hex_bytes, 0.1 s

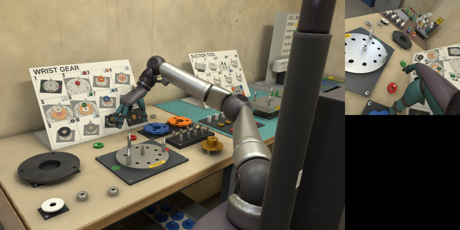R -133 418 1055, 0 100 0, -80 0 -60, 96, tips 15 -12 123, 23 106 124, 6 106 125, -10 40 66, -21 39 60. Base. Camera 1338, 2 34 94, 100 -5 0

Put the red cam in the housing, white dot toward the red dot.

80080383C800800800000800800800800800800800800800800800800800800800800800800
